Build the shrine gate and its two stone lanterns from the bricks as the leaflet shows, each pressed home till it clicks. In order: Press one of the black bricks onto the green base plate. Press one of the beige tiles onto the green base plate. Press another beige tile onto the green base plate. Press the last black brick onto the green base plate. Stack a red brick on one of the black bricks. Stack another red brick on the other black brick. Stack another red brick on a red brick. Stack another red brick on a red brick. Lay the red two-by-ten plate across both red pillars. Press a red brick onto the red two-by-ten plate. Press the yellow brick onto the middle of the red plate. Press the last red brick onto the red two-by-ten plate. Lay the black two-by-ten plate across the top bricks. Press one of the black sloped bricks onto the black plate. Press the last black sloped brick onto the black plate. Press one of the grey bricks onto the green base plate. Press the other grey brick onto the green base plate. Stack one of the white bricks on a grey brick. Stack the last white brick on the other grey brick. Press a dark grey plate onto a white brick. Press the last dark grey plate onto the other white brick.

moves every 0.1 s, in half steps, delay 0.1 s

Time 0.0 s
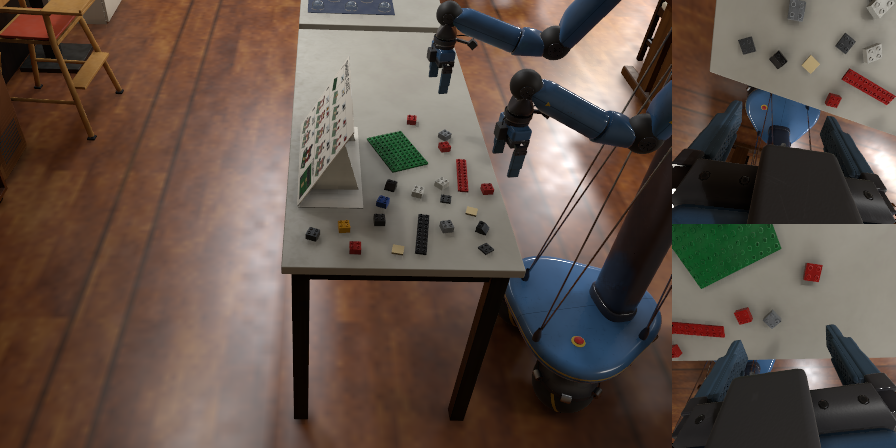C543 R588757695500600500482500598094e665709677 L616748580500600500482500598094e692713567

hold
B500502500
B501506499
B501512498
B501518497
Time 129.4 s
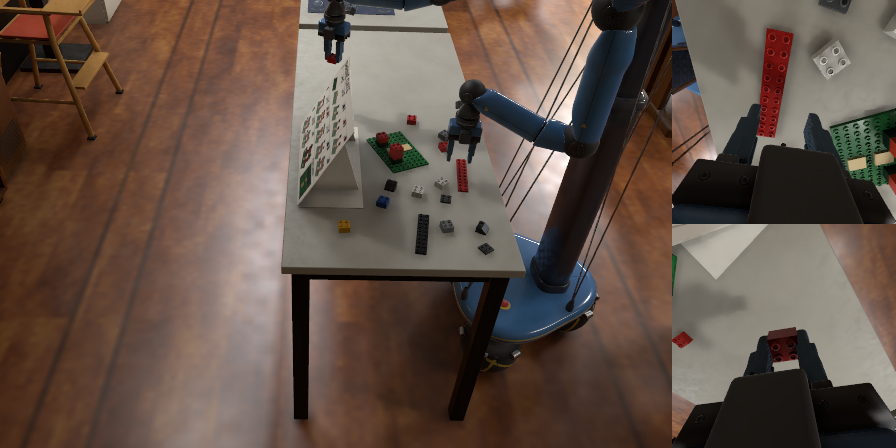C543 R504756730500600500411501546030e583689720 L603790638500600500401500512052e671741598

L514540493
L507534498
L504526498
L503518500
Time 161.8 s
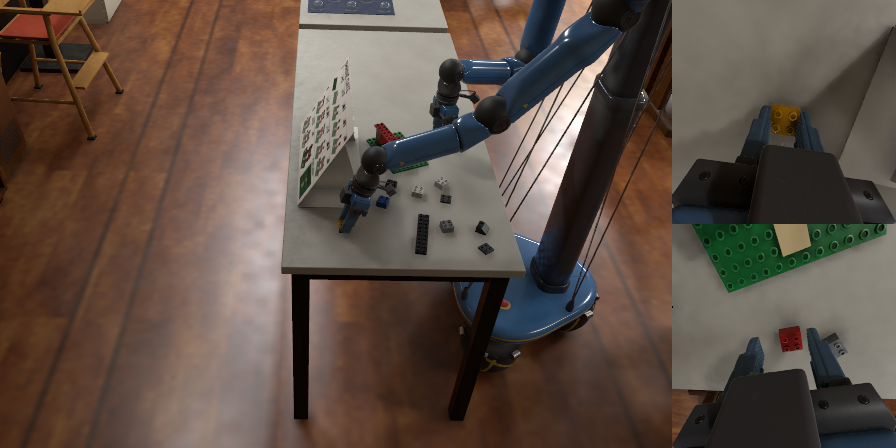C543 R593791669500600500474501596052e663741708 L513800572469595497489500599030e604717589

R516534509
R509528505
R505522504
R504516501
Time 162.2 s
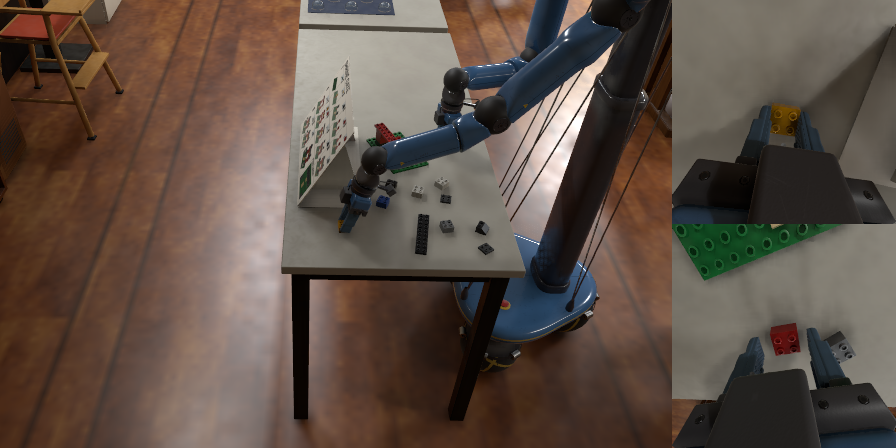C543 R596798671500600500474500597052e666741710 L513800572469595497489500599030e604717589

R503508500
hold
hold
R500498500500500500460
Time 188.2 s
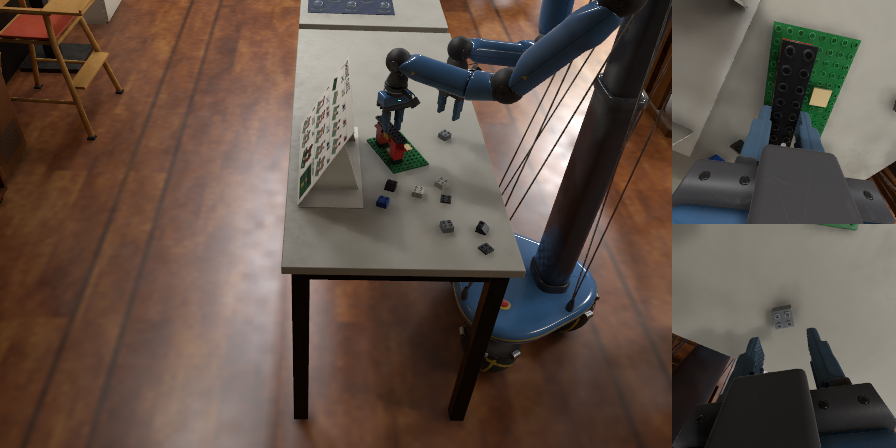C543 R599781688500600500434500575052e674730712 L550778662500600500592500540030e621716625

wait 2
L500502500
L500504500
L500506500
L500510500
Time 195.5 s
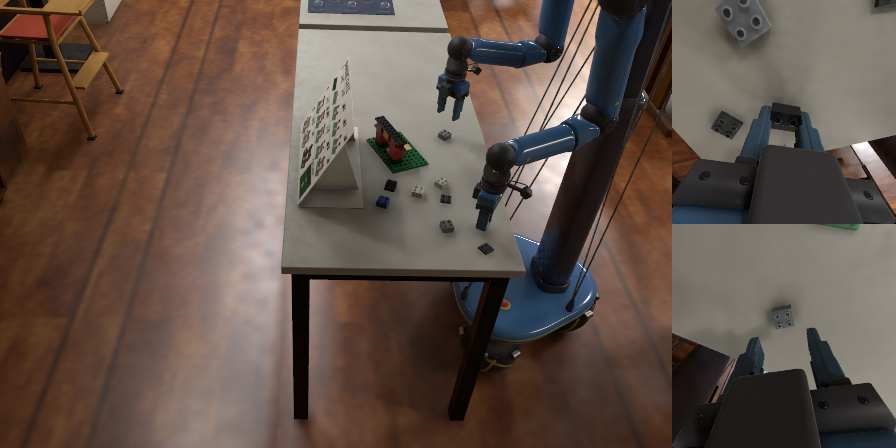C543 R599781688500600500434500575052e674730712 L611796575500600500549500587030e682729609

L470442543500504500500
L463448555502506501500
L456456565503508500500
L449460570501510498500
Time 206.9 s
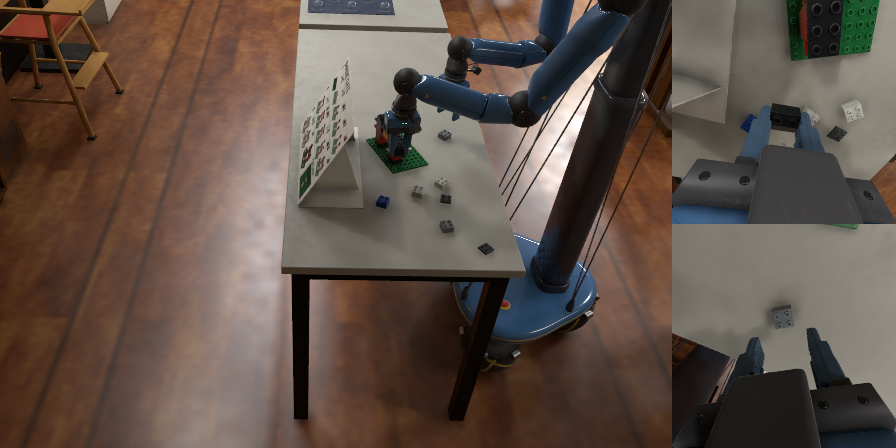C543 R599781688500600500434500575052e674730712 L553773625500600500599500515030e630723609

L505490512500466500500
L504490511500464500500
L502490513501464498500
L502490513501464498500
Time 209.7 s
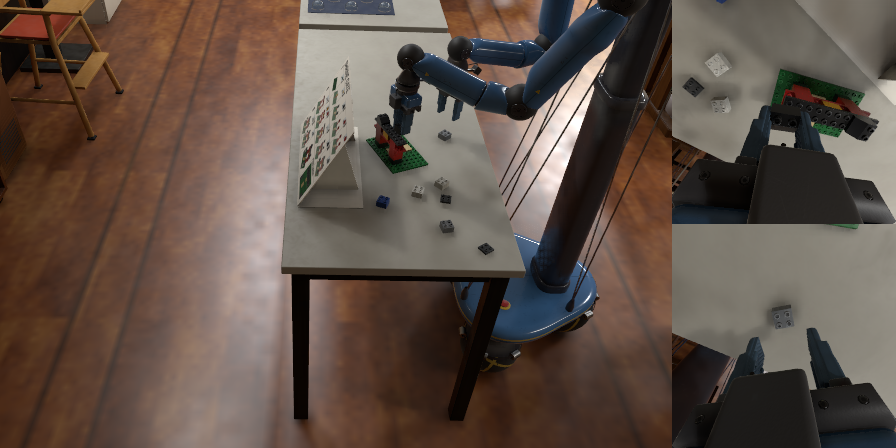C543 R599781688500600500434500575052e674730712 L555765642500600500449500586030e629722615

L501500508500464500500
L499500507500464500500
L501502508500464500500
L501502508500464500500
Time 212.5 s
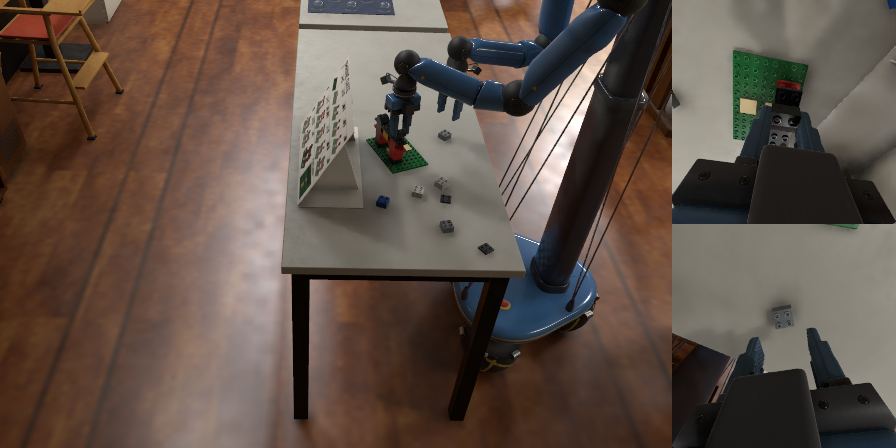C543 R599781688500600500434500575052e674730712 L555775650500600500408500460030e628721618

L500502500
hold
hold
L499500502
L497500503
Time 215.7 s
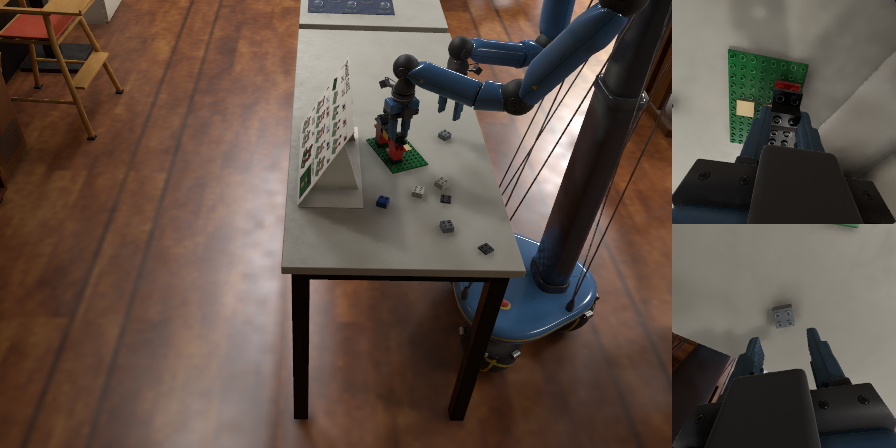C543 R599781688500600500434500575052e674730712 L554777651500600500408500461030e627720618

L500502500500500500515
L500502500
hold
hold
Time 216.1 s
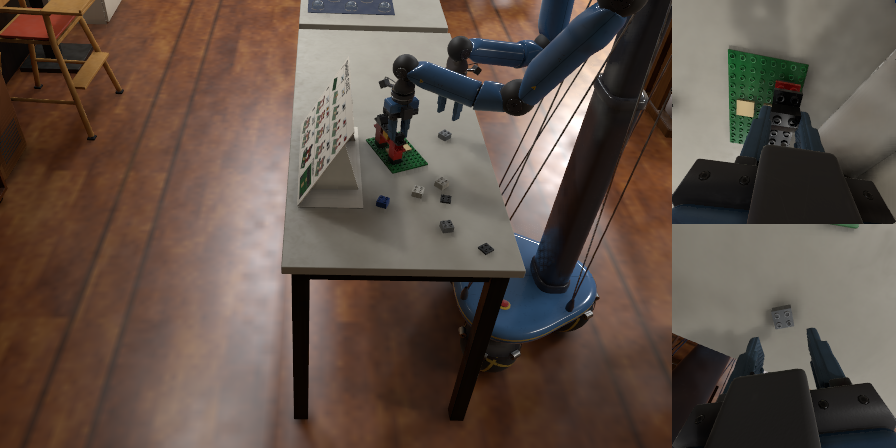C543 R599781688500600500434500575052e674730712 L554777651500600500408500461030e627721618

hold
hold
hold
hold
L503482497
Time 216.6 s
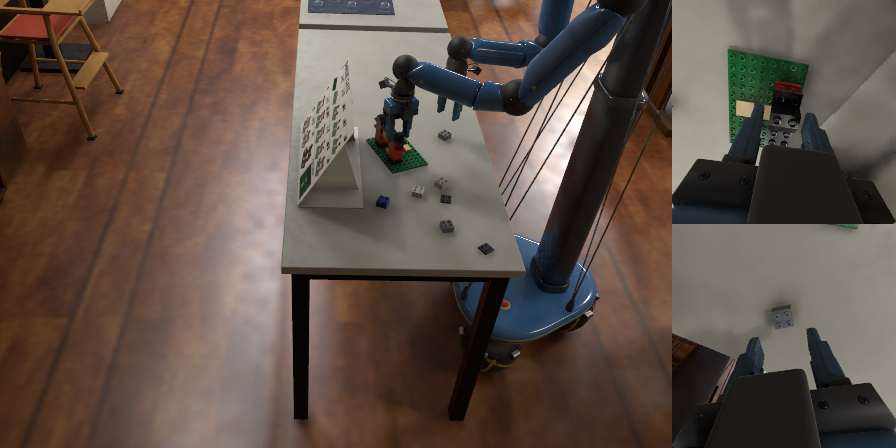C543 R599781688500600500434500575052e674730712 L554778651500600500408500461045e627721618

L505466491
L511462472
L517464451500506500504
L524474439500518500500
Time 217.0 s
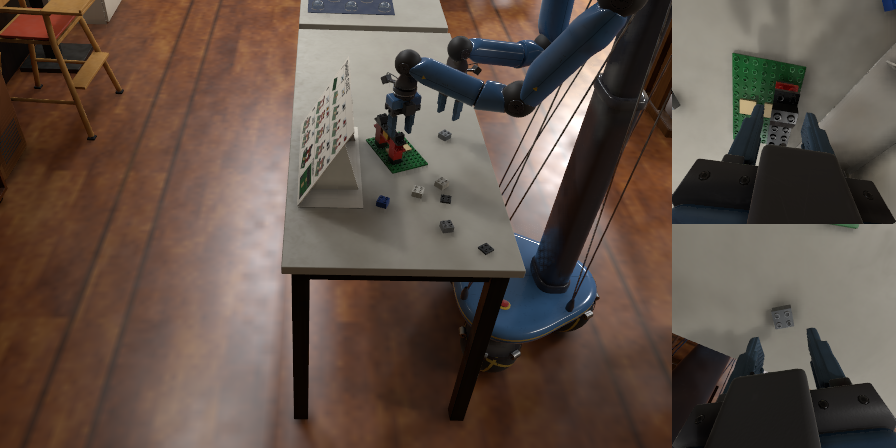C543 R599781688500600500434500575052e674730712 L555772648500600500408500461045e629722617

L528486434500530500500
L528496434500534500500
L526502437498534499500
L524504442498534499500
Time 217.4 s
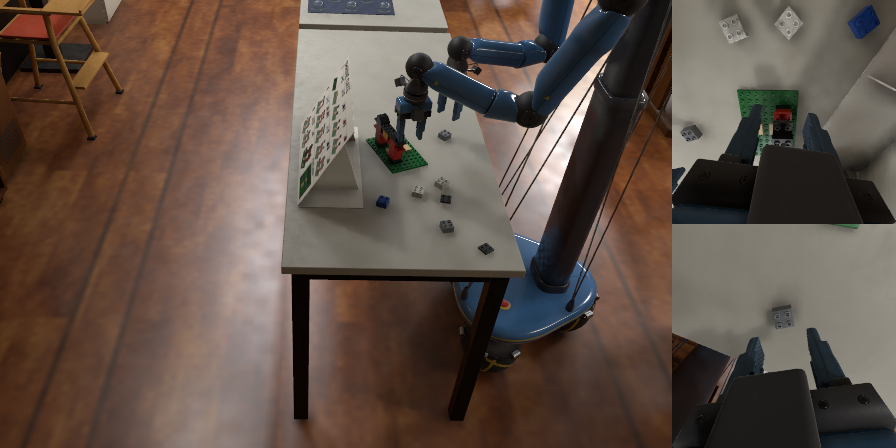C543 R599781688500600500434500575052e674730712 L561768633499600500402499480049e636726610

L526504443498536499500
L525508444500536500500
L523510446500534500500
L523512446498534499500
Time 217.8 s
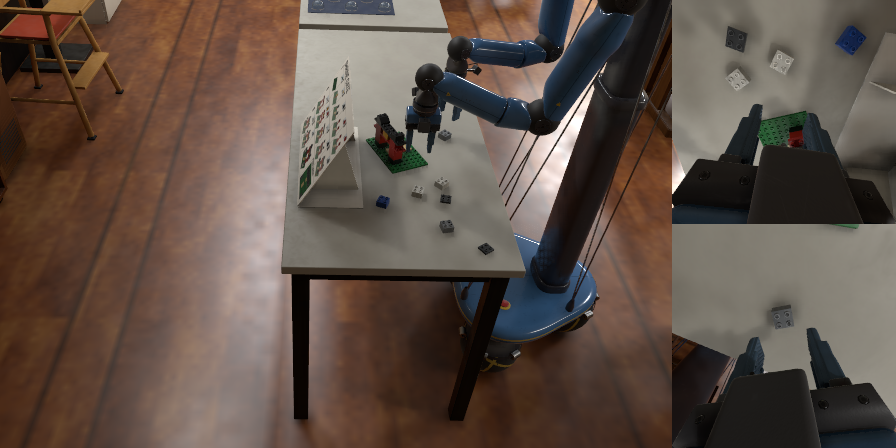C543 R599781688500600500434500575052e674730712 L567769621500600500400500507049e644728605

L522512448498536499500
L519512451500536500500
L521514452500534500500
L521516452500534500500
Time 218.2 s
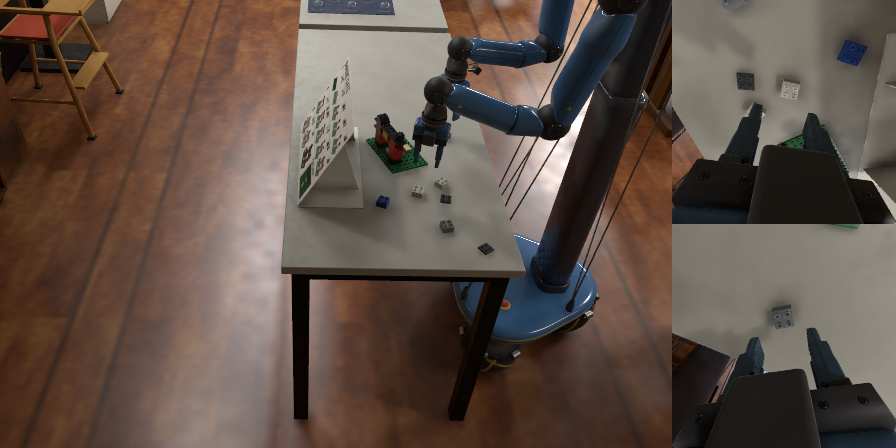C543 R599781688500600500434500575052e674730712 L572772609500600500406500534049e650729602

L518516452499534502500
L517514454499536502500
L518514455498536499500
L517516456498534499500
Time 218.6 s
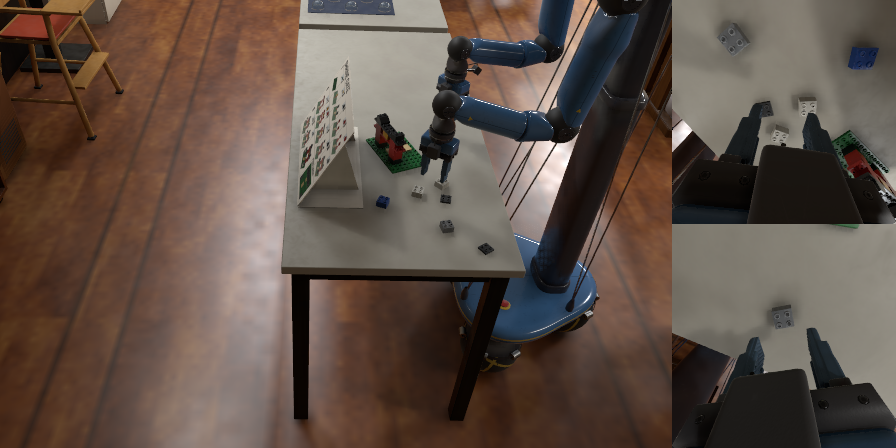C543 R599781688500600500434500575052e674730712 L576775598500600500419499558049e655730601

L518520458500534500500
L519522460500534500500
L516522461499536502500
L517522462497536500500
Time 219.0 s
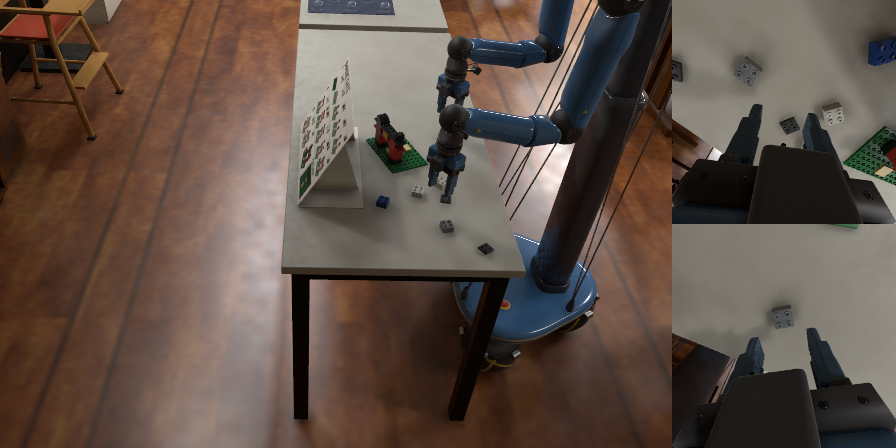C543 R599781688500600500434500575052e674730712 L580780587500600501440499580049e659731600

L515522465498534499500
L512524468500532500500
L509526471500530500500
L510526477500528500500
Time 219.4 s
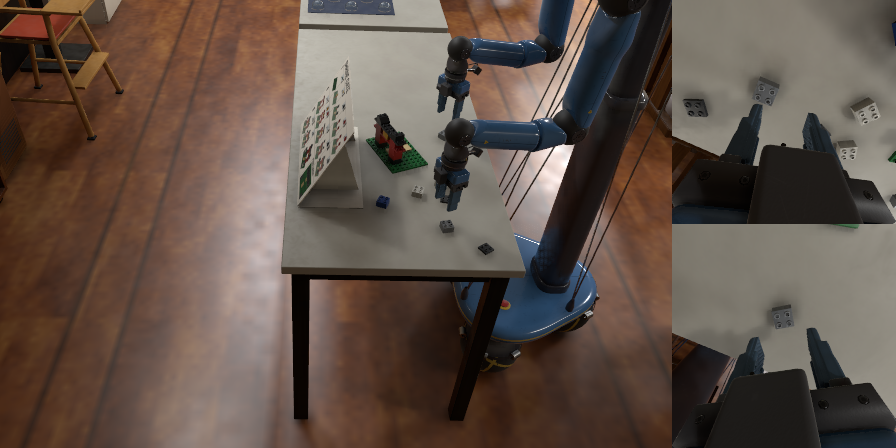C543 R599781688500600500434500575052e674730712 L583785581500600500460500592049e661731600

L509526481499524502500
L507532483499516502500
L508538485498510499500
L505538491
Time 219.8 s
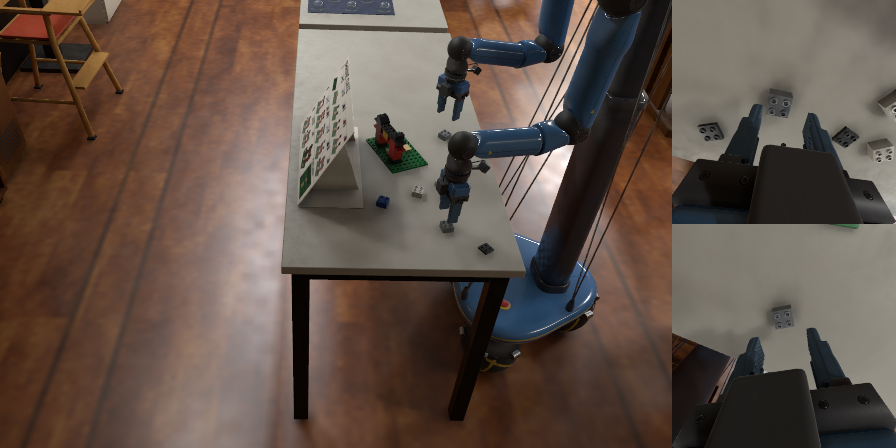C543 R599781688500600500434500575052e674730712 L585793575500600500478500598049e661731600

L501534496
L500526497
L500518500
hold
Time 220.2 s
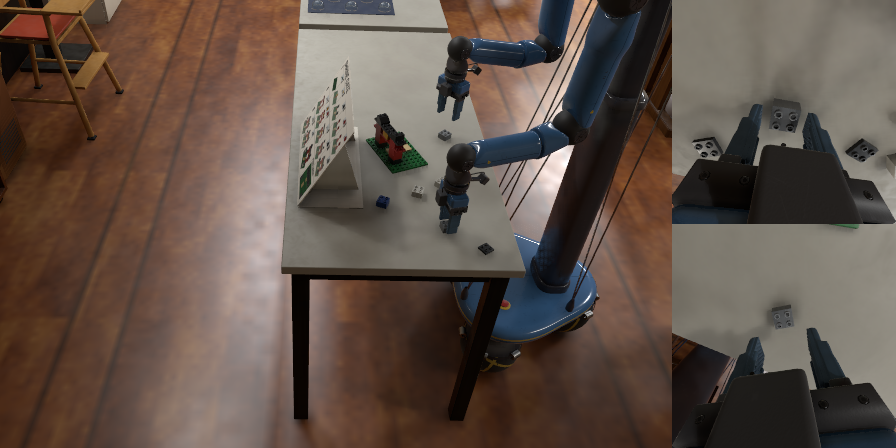C543 R599781688500600500434500575052e674730712 L586800574500600500479500598049e661731600

hold
L500500500502500501460
L500500500500500500460
L502500501500500500460
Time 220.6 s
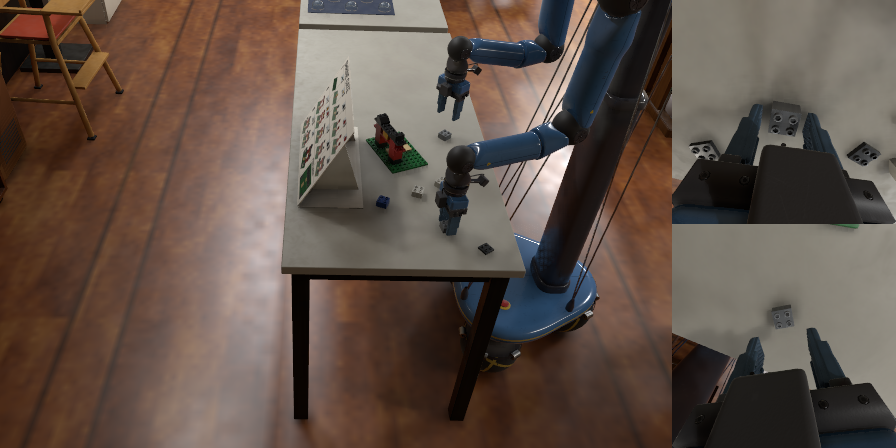C543 R599781688500600500434500575052e674730712 L586801575500600500479500598049e661731600

hold
L501500498500500500464
hold
hold
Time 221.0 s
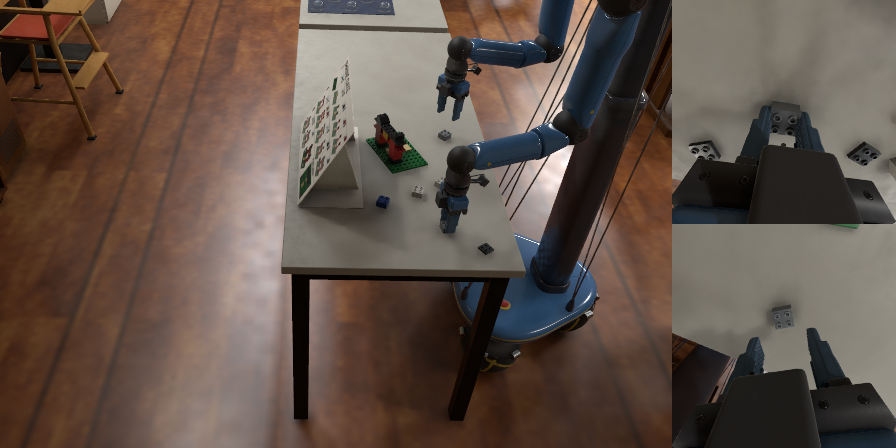C543 R599781688500600500434500575052e674730712 L586801575500600500479500598030e661731600

hold
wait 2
R500512500
R500526500
R503540500
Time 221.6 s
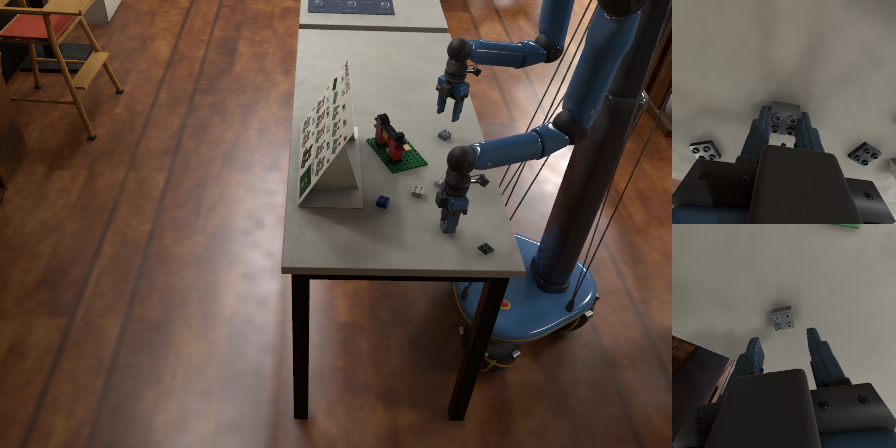C543 R599783688500600500434500575052e674730712 L586801574500600500479500598030e661731600

R503548500
R502550501
R502546501
R500538500
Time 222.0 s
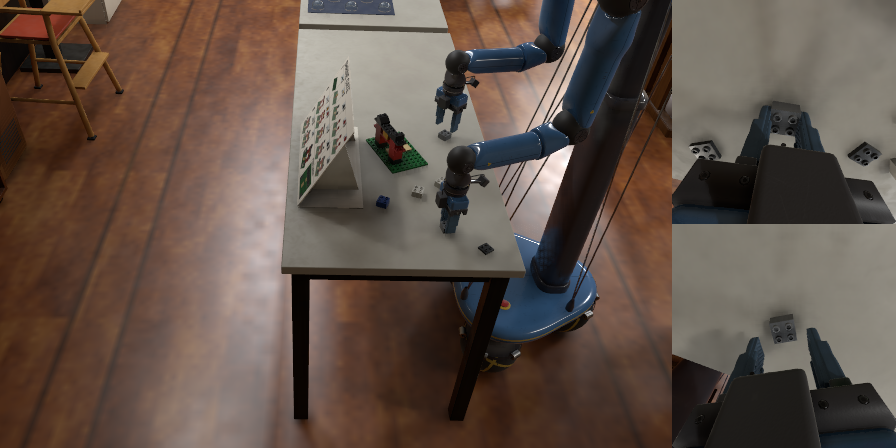C543 R599794688500600500434500575052e675730712 L586801574500600500479500598030e661731600

R500530500
R500522500
R501516498
R501508498
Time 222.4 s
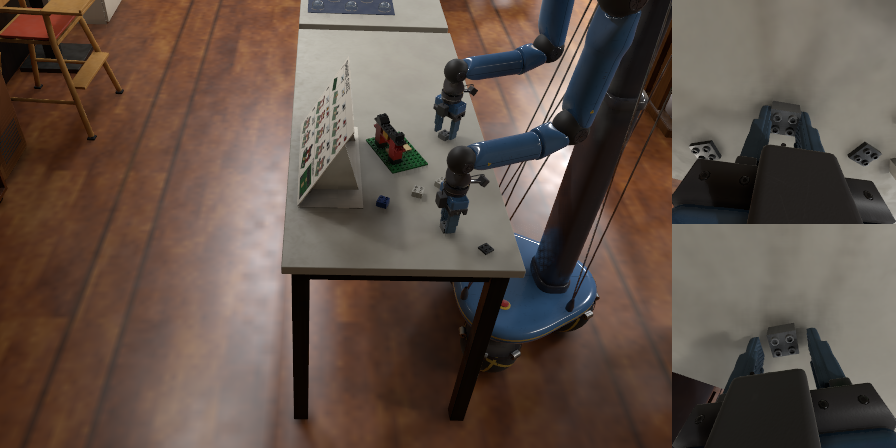C543 R599800688500600500434500575052e675730712 L586801574500600500479500598030e661731600

R500502500
hold
R500500500500498500460
R500500500500498500460
R500500500500500500460
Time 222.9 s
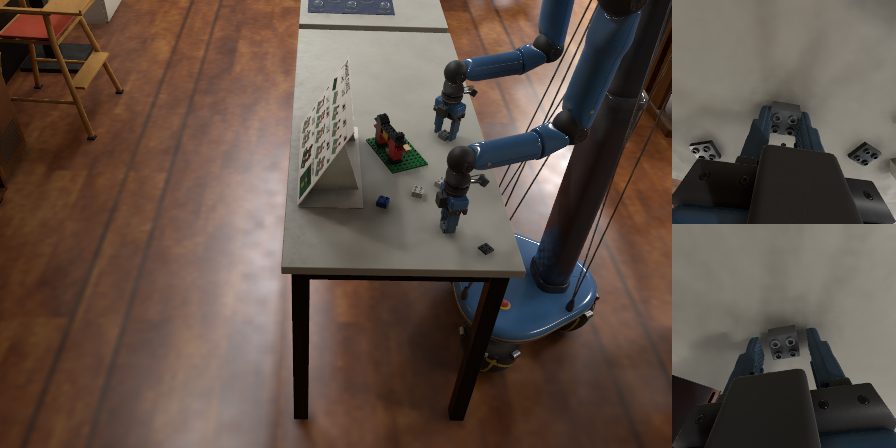C543 R599800688500600500434500575052e674730712 L586801574500600500479500598030e661731600

hold
R500498500500500500460
R500498500500500500468
hold
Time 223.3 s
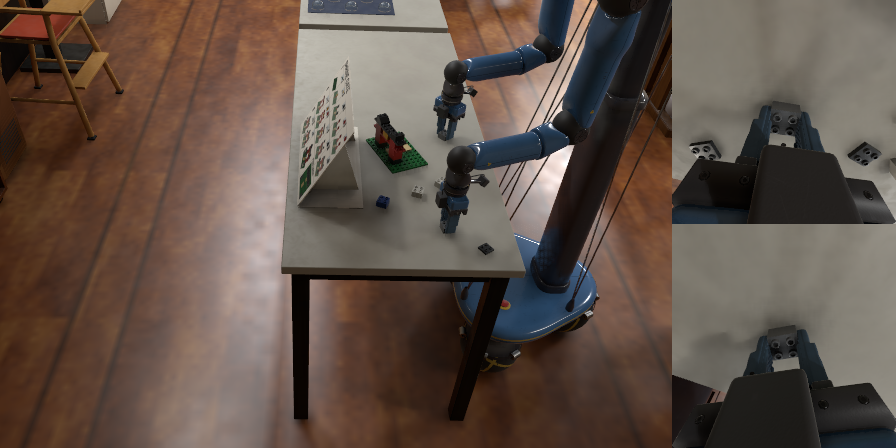C543 R599800688500600500433500575030e674730712 L586801574500600500479500598030e661731600

hold
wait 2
R500484500
R496468502500502500500
R482456503500508500500
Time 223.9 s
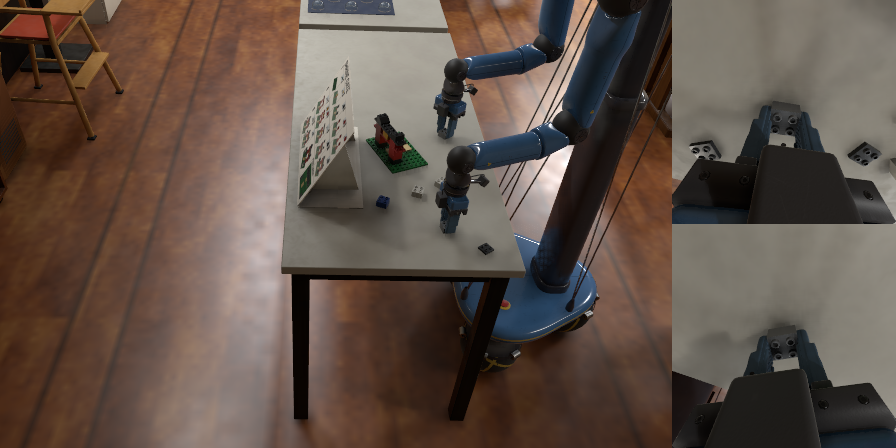C543 R599797688500600500434500575030e675730712 L586801574500600500479500598030e661731600

R465450501500516500500
R439462500500522500500
R419480501501526498500
R412494503501524498500
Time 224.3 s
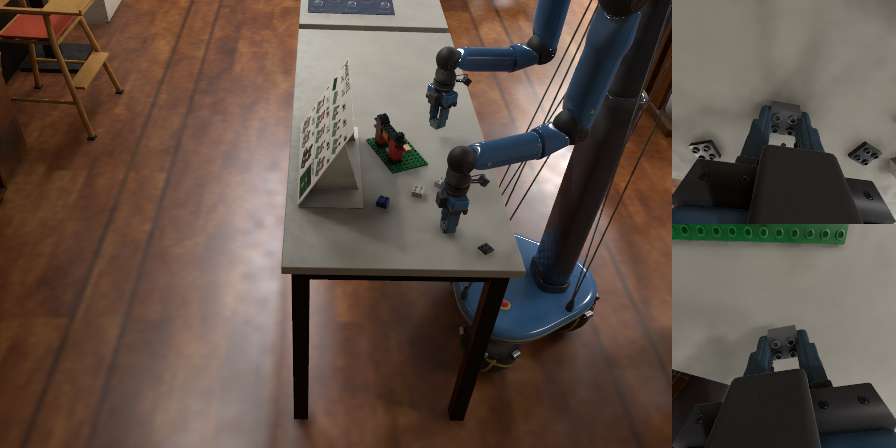C543 R589789688500600500444500583030e668731710 L586801574500600500479500598030e661731600

R416502501500518500500
R426508502499516502500
R436510503500512503500
R446512504502508501500
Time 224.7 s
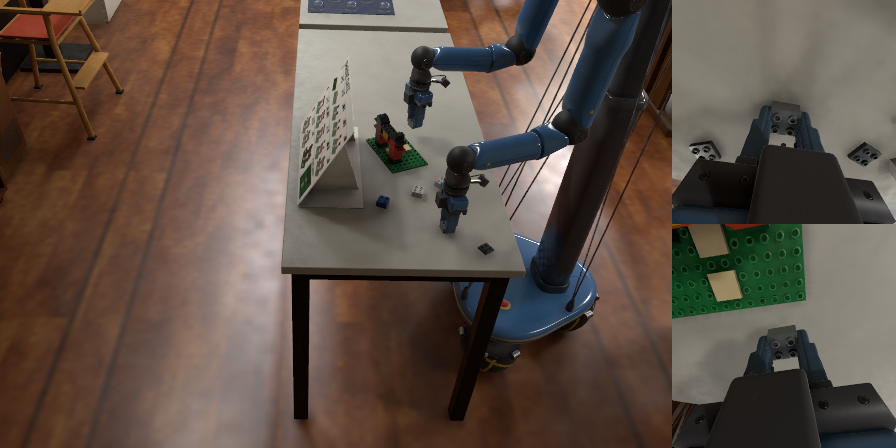C543 R569791689500600500458500591030e647729705 L586801574500600500479500598030e661731600

R453516502500506500500
R465520501
R474522499
R484520500
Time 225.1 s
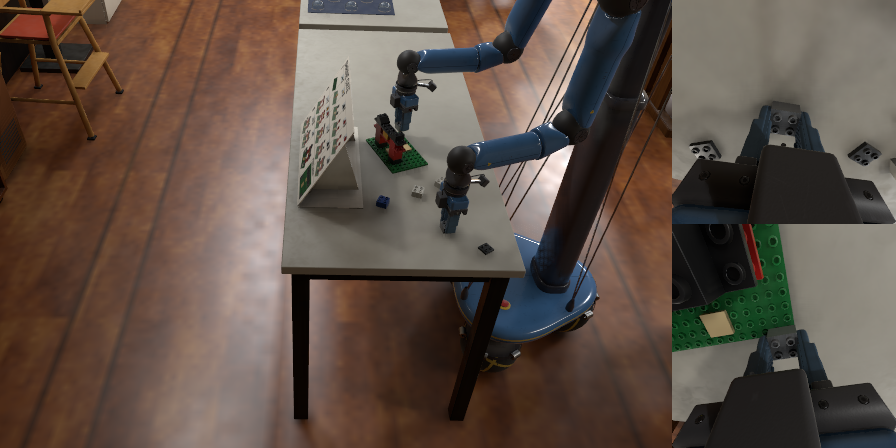C543 R562794689501600500460501592030e640727704 L586801574500600500479500598030e661731600

R493514502
R499506502
hold
hold
R501500496500502500500
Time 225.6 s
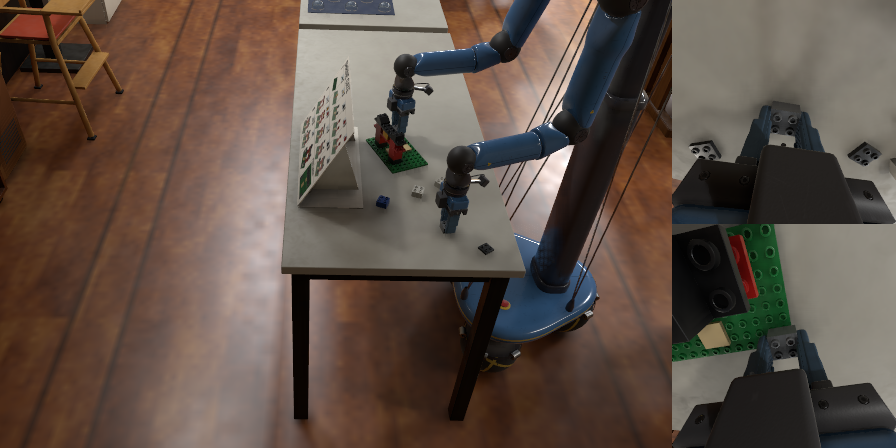C543 R560797689501600500460500592030e637727704 L586801574500600500479500598030e661731600

R502500491
R501502493
hold
hold
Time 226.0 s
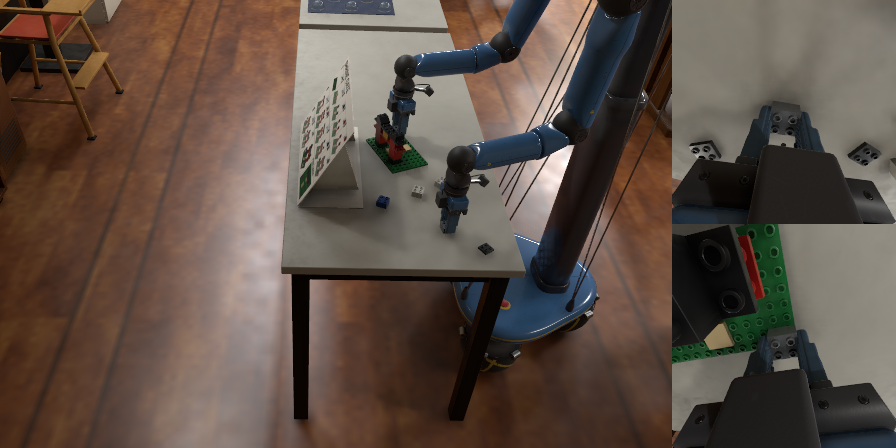C543 R560797688501600500461500592030e637727704 L586801574500600500479500598030e661731600

R500500500
hold
hold
R500500500
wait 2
R500502500
R500504500
R500504500
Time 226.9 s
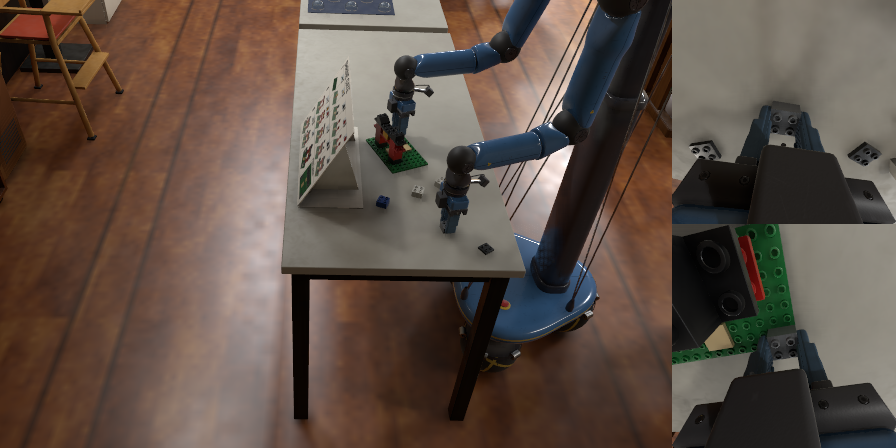C543 R560798688501600500461500592030e637727704 L586801574500600500479500598030e661731600

R500506500
R500510500
R500514500
R500520500
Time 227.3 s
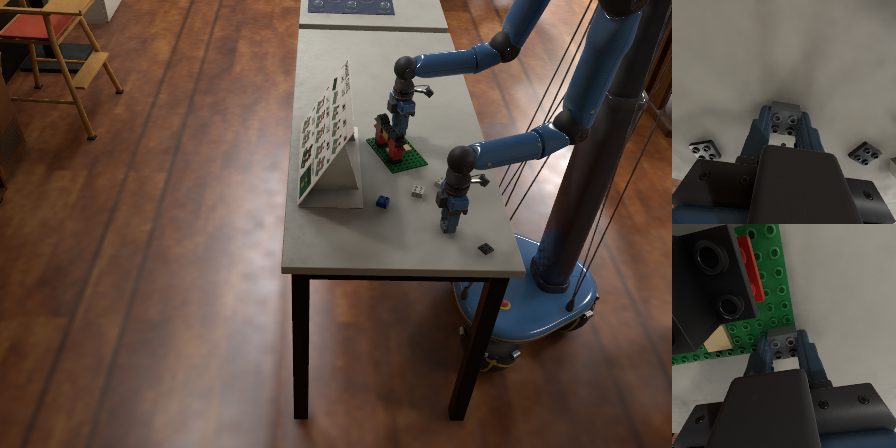C543 R560799688500600500461500592030e637726704 L586801574500600500479500598030e661731600

R500520500
hold
hold
hold
